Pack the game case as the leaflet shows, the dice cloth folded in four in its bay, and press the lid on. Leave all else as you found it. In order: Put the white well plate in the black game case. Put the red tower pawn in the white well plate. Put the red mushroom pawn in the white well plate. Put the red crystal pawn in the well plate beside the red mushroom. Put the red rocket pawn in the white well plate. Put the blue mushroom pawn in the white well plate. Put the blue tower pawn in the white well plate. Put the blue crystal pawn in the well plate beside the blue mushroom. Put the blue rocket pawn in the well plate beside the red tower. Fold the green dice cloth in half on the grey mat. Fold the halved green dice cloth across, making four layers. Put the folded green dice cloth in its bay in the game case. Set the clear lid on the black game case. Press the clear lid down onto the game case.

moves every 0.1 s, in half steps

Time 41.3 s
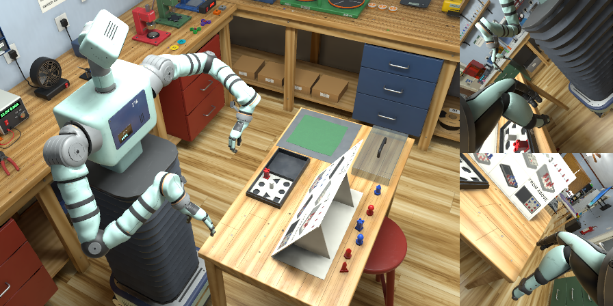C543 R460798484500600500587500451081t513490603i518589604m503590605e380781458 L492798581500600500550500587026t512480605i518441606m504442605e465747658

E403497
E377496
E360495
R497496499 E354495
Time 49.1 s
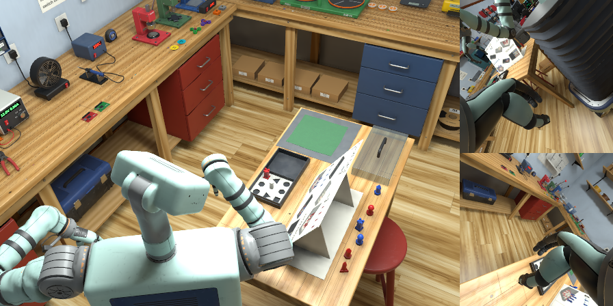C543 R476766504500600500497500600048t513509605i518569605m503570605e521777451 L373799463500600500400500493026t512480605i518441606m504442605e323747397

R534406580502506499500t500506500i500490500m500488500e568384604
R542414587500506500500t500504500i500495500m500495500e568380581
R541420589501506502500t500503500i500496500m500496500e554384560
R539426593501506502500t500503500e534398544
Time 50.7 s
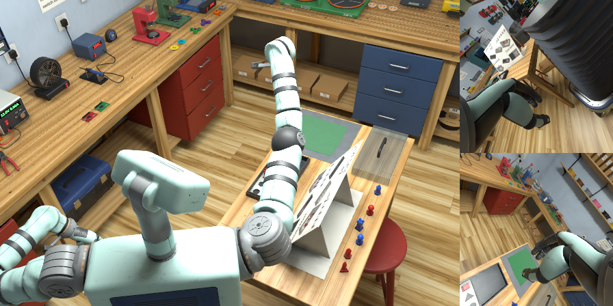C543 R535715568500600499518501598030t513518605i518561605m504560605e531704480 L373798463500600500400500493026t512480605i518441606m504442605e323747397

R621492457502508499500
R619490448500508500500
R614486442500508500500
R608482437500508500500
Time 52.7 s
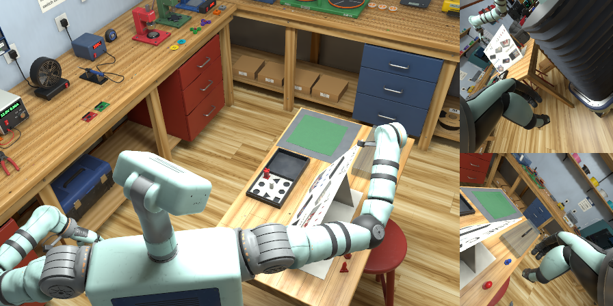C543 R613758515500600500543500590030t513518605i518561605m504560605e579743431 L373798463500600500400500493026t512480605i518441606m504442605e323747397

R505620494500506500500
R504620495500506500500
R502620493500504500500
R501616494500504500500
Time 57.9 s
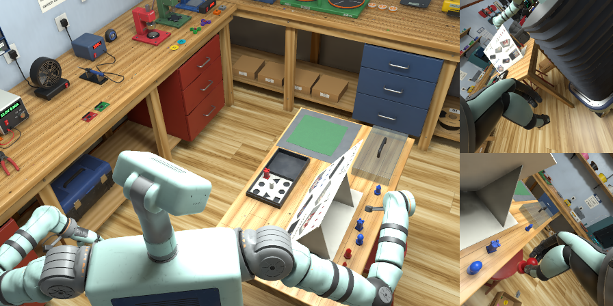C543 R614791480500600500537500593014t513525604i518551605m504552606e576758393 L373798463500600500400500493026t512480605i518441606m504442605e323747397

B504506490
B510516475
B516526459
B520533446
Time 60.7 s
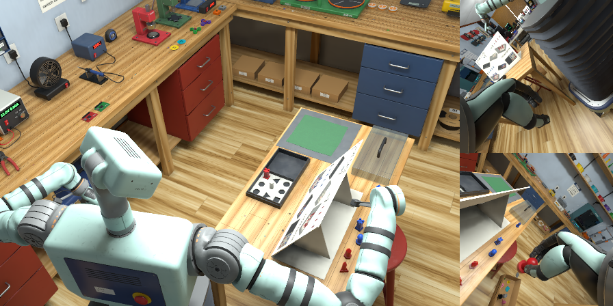C543 R597755456501600500555500583014t513525604i517551605m503552605e554737375 L371798501500600500403500523026t512480605i518441606m504442605e304747454

R429442582501488503500
R424454586502488501500
R420464588502486501500t500508498
R418472590502486501500
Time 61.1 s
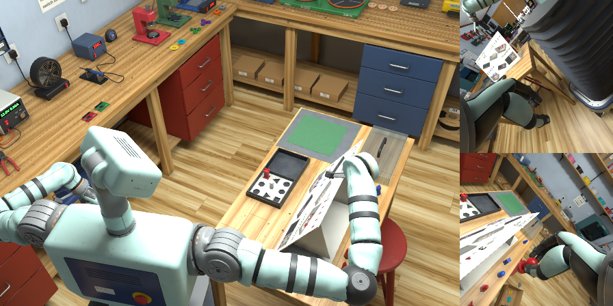C543 R580745474500600499547501588014t514526605i518551605m503552606e560723384 L371798502500600500403500523026t512480605i518441606m504442605e304747454

R420480591502486501500e516440565
R420486591502486501500e512460577
R420494591503486502500e511498586 Le500502500
R420502591503486502500e507538599
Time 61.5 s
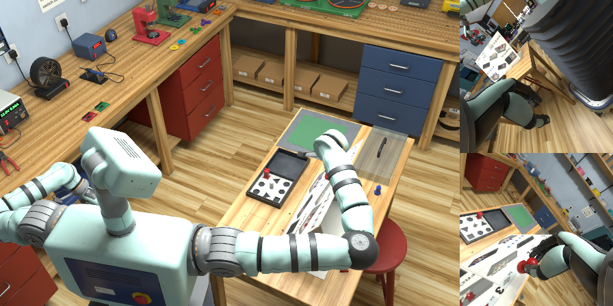C543 R562743494500600499538501592014t513526605i518551605m503552606e562715401 L371798502500600500403500523026t512480605i518441606m504442605e304747454

R417512591504486501500
R416522590504484501500
R415530584503484499500
R414540582503486499500
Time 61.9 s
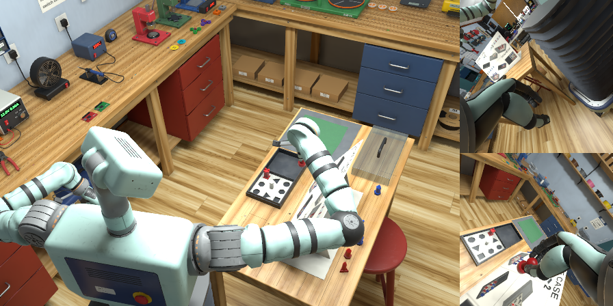C543 R544748513500600499528501596014t513526605i518551605m503552606e560726424 L372798502500600500403500523026t512480605i518441606m504442605e304747454

R416548578502486501500
R417554574502486501500
R422564570503486499500
R428574565503488499500
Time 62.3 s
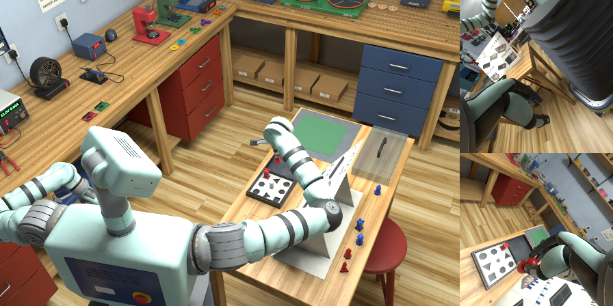C543 R526761530500600499518501598014t513526605i518551605m503552606e551736441 L371798502500600500403500523026t512480605i518441606m504442605e304747454

R436588553503488499500
R445598544503488499500
R458606536503490499500
R469612527503490499500
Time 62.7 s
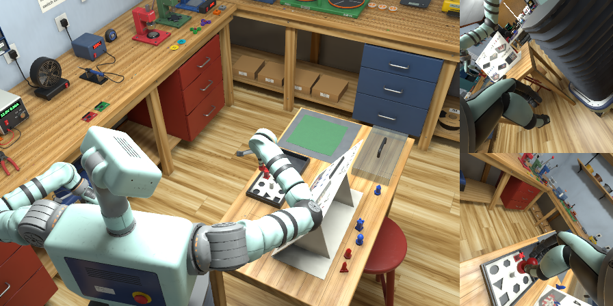C543 R514782540500600499510501599014t513526605i518551605m503552606e541748449 L371798502500600500403500523026t512480605i518441606m504442605e304747454

R480608515503490499500
R487596508502492501500m500496498
R493574503
R496550499503496499500
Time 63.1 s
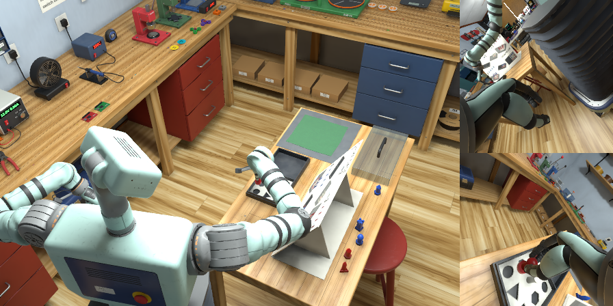C543 R511803543500600499505501600013t513526605i518551605m503552605e534757450 L371798502500600500403500523026t512480605i518441606m504442605e304747454

R498526496
Rt499506499i499497499
Rm501497499
hold
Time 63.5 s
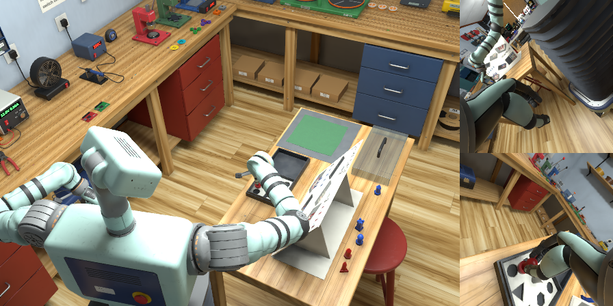C543 R511807543500600500503500600014t513525605i518551605m503552605e533758449 L371798502500600500403500523026t512480605i518441606m504442605e304747454

R499498497t500507498
R494504491502500501500
R487510486503500502500
R491516489503500502500
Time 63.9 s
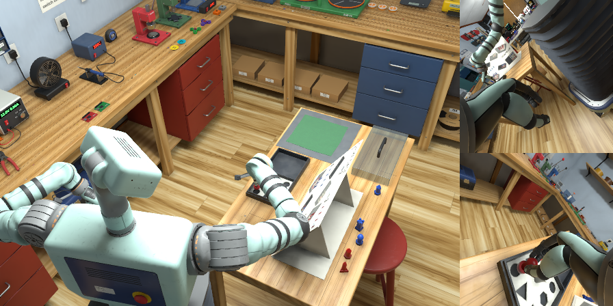C543 R510808542500600501503499600014t513525605i518551605m504552605e533759448 L371798502500600500403500523026t512480605i518441606m504442605e304747454

R497518493
R499510497
hold
Rt501508498
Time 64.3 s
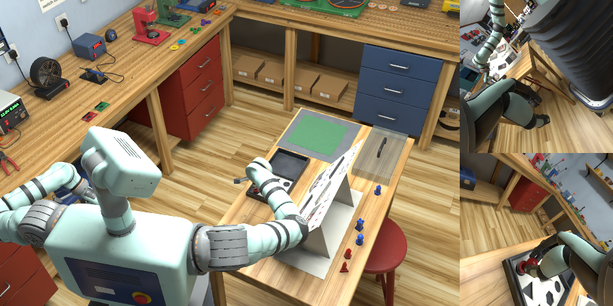C543 R509811541499600502503498600014t513525605i518551605m504552605e533761447 L371798502500600500403500523026t512480605i518441606m504442605e304747454

hold
Ri500496499
hold
R502498497
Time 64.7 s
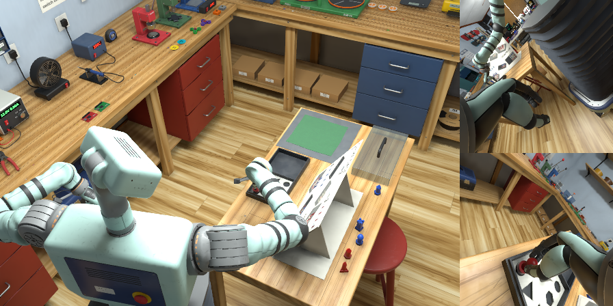C543 R509811541499600502503498600014t513525605i518551605m504552605e533761447 L371798502500600500403500523026t512480605i518441606m504442605e304747454

hold
R502498497
hold
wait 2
R501498498497500501500
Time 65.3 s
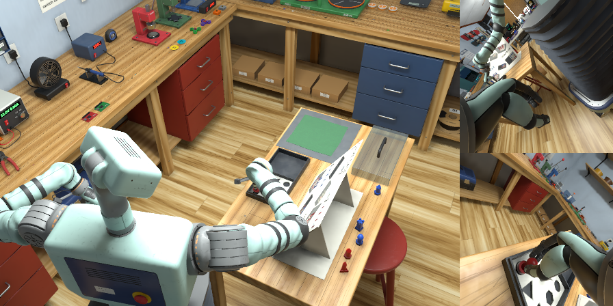C543 R509811541499600502503498600014t513525605i518551605m504552605e533761447 L371798502500600500403500523026t512480605i518441606m504442605e304747454

R499498497494500505500
R499500497493500507500
R501506498
R499508497
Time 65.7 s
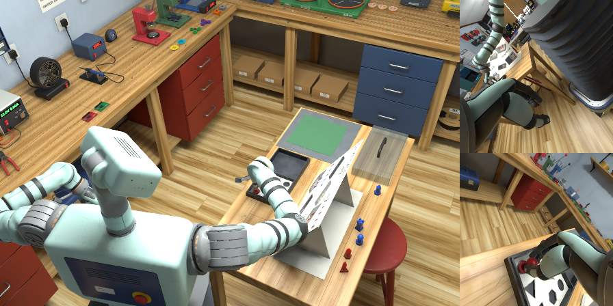C543 R509813541496600497503503600014t513525605i518551605m504552605e532760448 L371798502500600500403500523026t512480605i518441606m504442605e304747454

R499508497
R501496498t501509498m500496499
hold
R501498498
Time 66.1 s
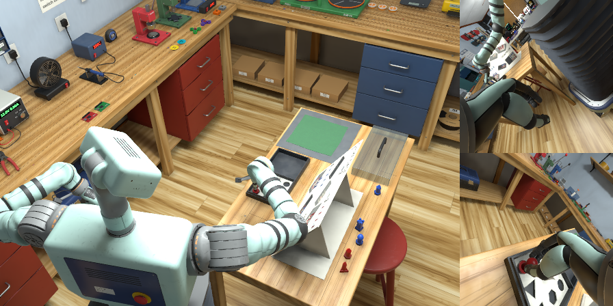C543 R509813541496600497503503600014t513526605i518551605m504552606e532760448 L371798502500600500403500523026t512480605i518441606m504442605e304747454

hold
hold
hold
R499492497
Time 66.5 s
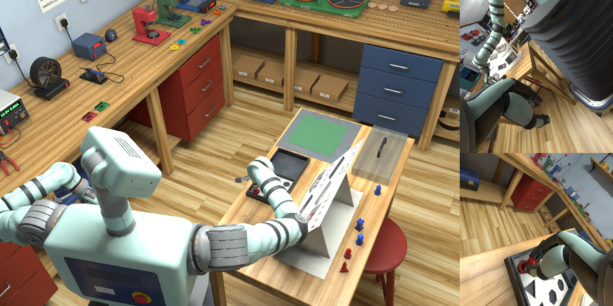C543 R509813540496600497503503600014t513526605i518551605m504552606e532760448 L371798502500600500403500523026t512480605i518441606m504442605e304747454

R499488497
hold
hold
hold
R501498498504500498500
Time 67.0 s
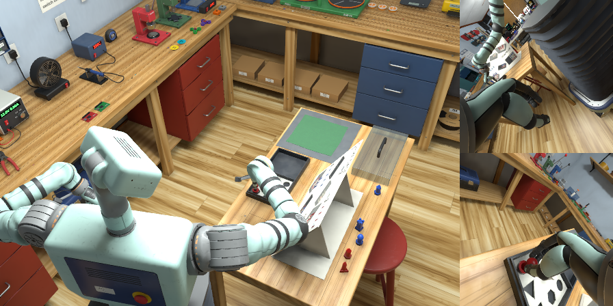C543 R509811540496600497503503600014t513526605i518551605m504552606e533760448 L371798502500600500403500523026t512480605i518441606m504442605e304747454

R504498498512500496500
R504500498513500495500
R501506498
R499510497
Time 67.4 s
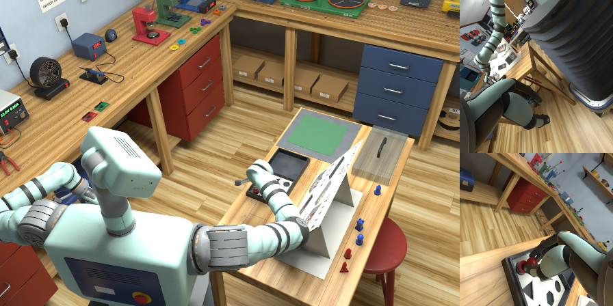C543 R509812541499600504503496600014t513526605i518551605m504552606e533762446 L371798502500600500403500523026t512480605i518441606m504442605e304747454

R501508498
R501508498
R499506497
hold
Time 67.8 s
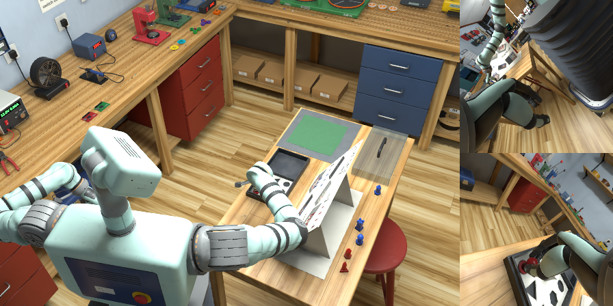C543 R509815541499600504503496600014t513526605i518551605m504552606e532763446 L371798502500600500403500523026t512480605i518441606m504442605e304747454

hold
hold
Rt500506498i500497499m500497498
Rt500502500i500499500m500499500
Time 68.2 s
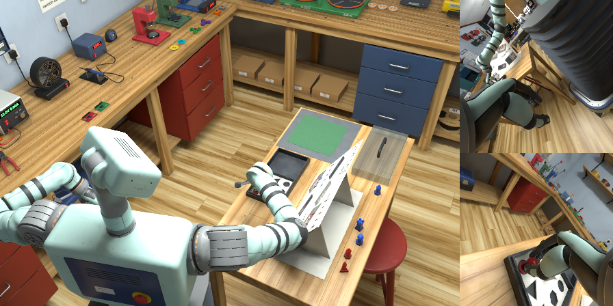C543 R509815541499600504503496600014t513526605i518552605m504553606e532763446 L371798502500600500403500523026t512480605i518441606m504442605e304747454

Rt500499500i500501500m500501500
Rt500498500i500501500m500501500
Rt500498500i500502500m500502500
Rt500497500i500503500m500503500
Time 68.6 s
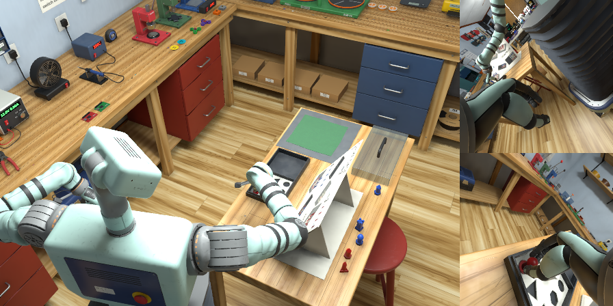C543 R509815541499600504503496600018t513523605i518554606m503555606e532763446 L371798502500600500403500523026t512480605i518441606m504442605e304747454

Rt500495500i500506500m500506500
Rt500496500
Rt500498500i500503500m500502500
R501496498
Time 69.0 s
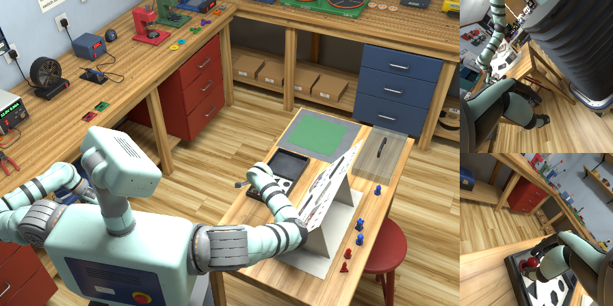C543 R509815541499600504503496600027t513520605i518559606m503559606e532763446 L371798502500600500403500523026t512480605i518441606m504442605e304747454

R501490498
R501464498
R501432498
R501404496500498500500
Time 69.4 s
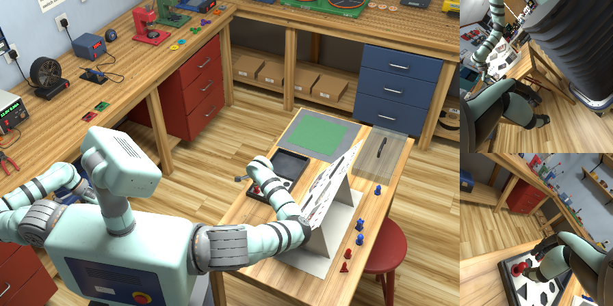C543 R509805541499600505503495600027t513520605i518559606m503559606e534760446 L371798502500600500403500523026t512480605i518441606m504442605e304747454

R501384496500494500500
R502376497500494500500
R503374495499494502500t499500500
R503372495499494502500
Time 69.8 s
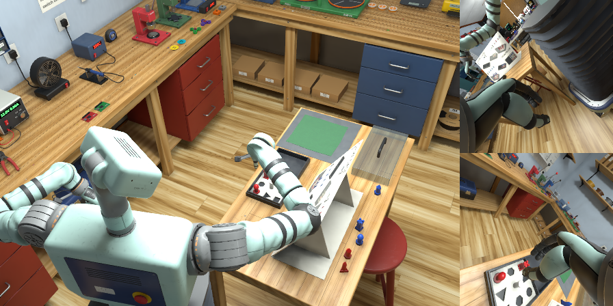C543 R510778540498600505499495600027t513520605i518559606m503559606e541750448 L371798502500600500403500523026t512480605i518441606m504442605e304747454

R506372495498494499500
R508372491498492499500
R510372490499492502500
R512372489499492502500
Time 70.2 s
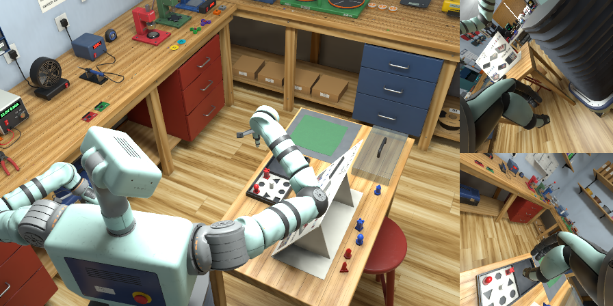C543 R512750539498600504493496600027t512520605i518559606m503559606e545735451 L371798502500600500403500523026t512480605i518441606m504442605e304747454

R516372487498492499500
R520374482498492499500
R524376480499492502500
R533380474500492500500
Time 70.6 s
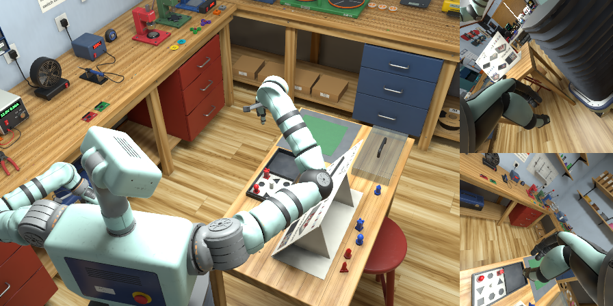C543 R516726536498600503488496599027t512520605i518559606m503559606e547718453 L371798502500600500403500523026t512480605i518441606m504442605e304747454

R543388466498492499500
R559406453498492499500
R577432441500490500500
R591470432500490500500
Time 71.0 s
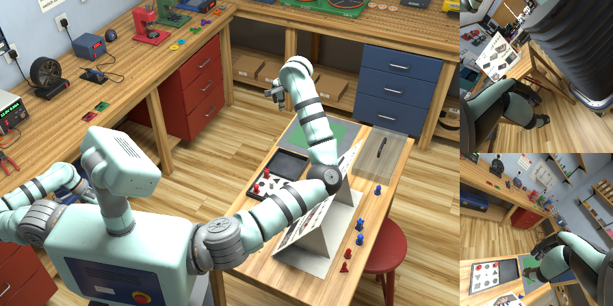C543 R531705525499600503480496598027t512520605i518559606m503559606e551707447 L371798502500600500403500523026t512480605i518441606m504442605e304747454

R597502426498492499500e534510433
R598516422498492499500e532518430
R593520418497490501500
R589522413497492501500
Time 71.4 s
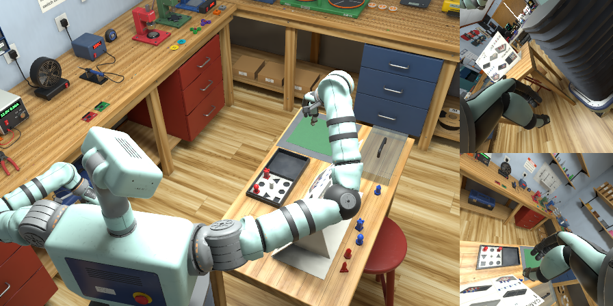C543 R553709508498600503473497596027t512520605i518559606m503559606e558709430 L372798502500600500403500523026t512480605i518441606m504442605e304747454

R583526409498492499500
R575530406497492498500
R569538404497492498500e509508416
R562554407498490499500e503524415
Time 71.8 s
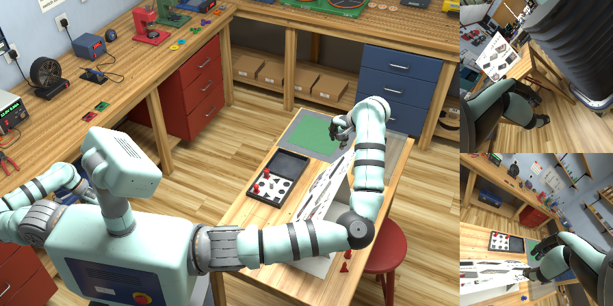C543 R570716488499600503467497594027t512520605i518559606m503559606e562711410 L371798502500600500403500523026t512480605i518441606m504442605e304747454

R553570413497492501500e501538425
R542586425496492499500e497560442 Le500502500
R532600437496492499500
R521610449496492499500
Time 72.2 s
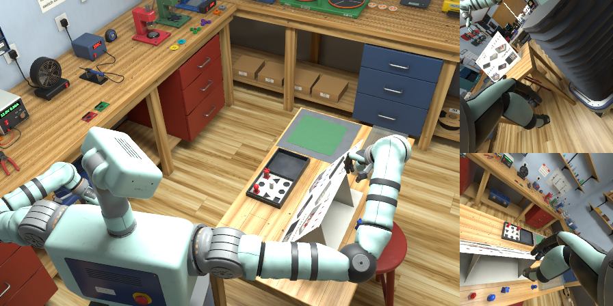C543 R579736473499600502460497592027t512520605i518559606m503559606e562724396 L371798502500600500403500523026t512480605i518441606m504442605e304747454

R516618460497492498500
R509620470497494498500
R506622477497494498500e475582490
R504620483498492499500e471582499
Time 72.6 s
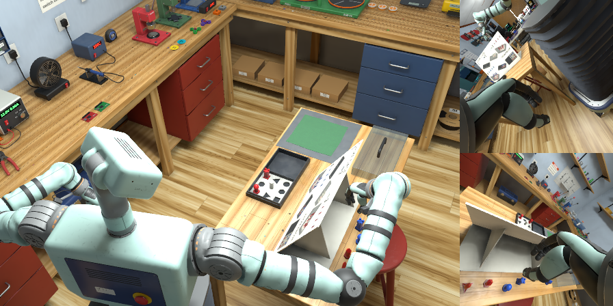C543 R582764467500600501455499589027t512520605i518559606m503559606e557742391 L371798502500600500403500523026t512480605i518441606m504442605e304748454

R504620488498492499500e468576504
R502620490498494499500
R500618493498496499500
R499612494498496499500
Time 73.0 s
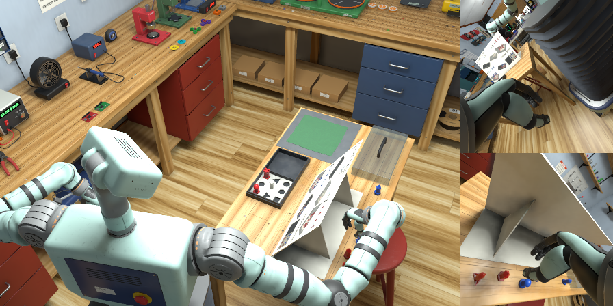C543 R582791465499600500451499587027t512520605i518559606m503559606e550758393 L372798502500600500403500523026t512480605i518441606m504442605e304747454

R499598497499496497500
R498576499499496497500
R498552499e483526517
R499524497
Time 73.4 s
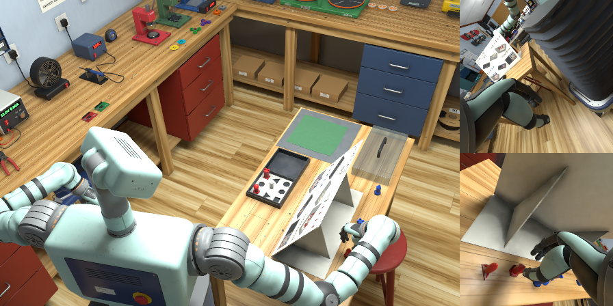C543 R582807465500600500449500586027t512520605i518559606m503559606e545766397 L371798502500600500403500523026t512480605i518441606m504442605e304748454

R498502499500500500500
R498496499
hold
R499500497
R501520498
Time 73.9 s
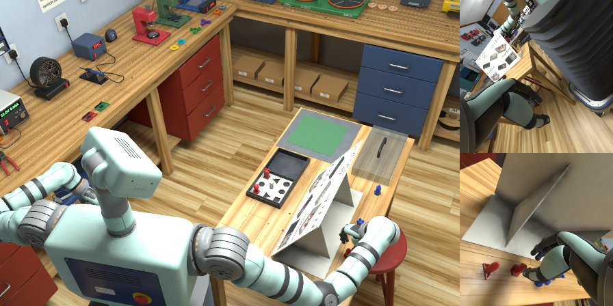C543 R582809465500600500449500586027t512520605i518559606m503559606e545766397 L371798502500600500403500523026t512480605i518441606m504442605e304748454

R501540498
R501542498
R499534497
R498516499
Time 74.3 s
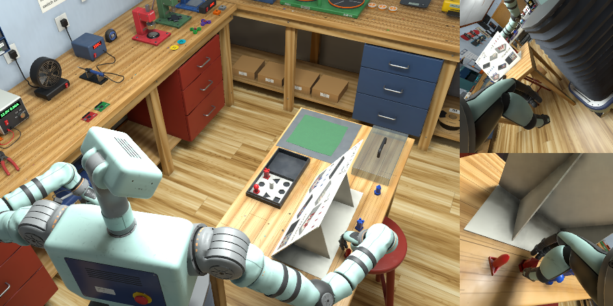C543 R583818465500600500449500586027t512520605i518559606m503559606e543769400 L372798502500600500403500523026t512480605i518441606m504442605e304748454

R498502499
hold
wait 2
Rt500502500i500498500m500498500
Rt500507500i500494500m500494500
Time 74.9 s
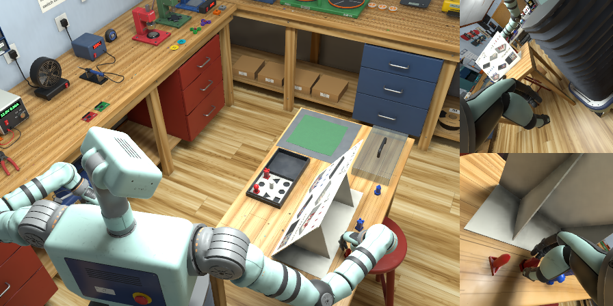C543 R583818465500600500449500586026t512520605i518559606m503558606e542769400 L371798502500600500403500523026t512480605i518441606m504442605e304748454

Ri500494500
Rt500506500i500493500m500494500
Rt500506499i500493499m500494499
Rt500502499i500493499m500496499
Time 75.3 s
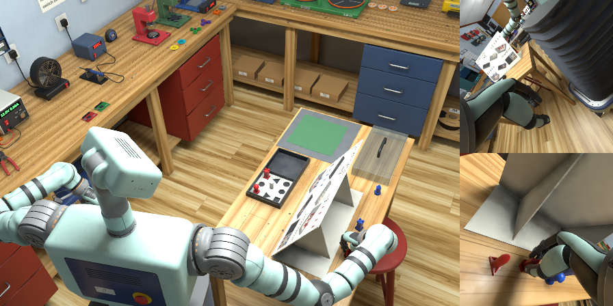C543 R583818465500600500449500586012t513526605i518550606m503552606e542769400 L371798502500600500403500523026t512480605i518441606m504442605e304748454

Ri500497499m500498499
Rt501506498i499498499m500498499
Rt501511497i499497499m500497499
R498478499
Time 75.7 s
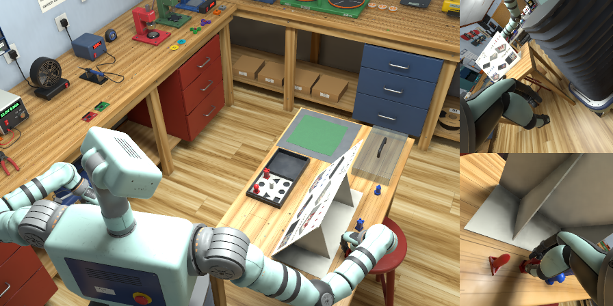C543 R583817465500600500449500586010t513528604i518549605m503551606e542769400 L371798502500600500403500523026t512480605i518441606m504442605e304748454

R498450499500502500500i500496499
R498420499500506500500t500508498m500495498
R498394499500510500500t500507498
R497380501502512501500t500508498e527460472
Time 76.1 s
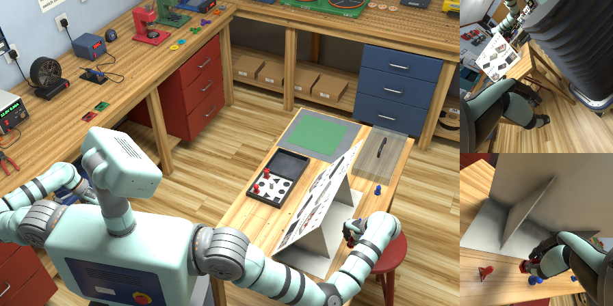C543 R583798465501600500454500589009t513528604i518549605m503551606e546764394 L371798502500600500403500523026t512480605i518441606m504442605e304748454

R494376501502512501500e528454478
R493374503500512500500e531444480
R491374506499514502500e533438484
R489376509501516503500
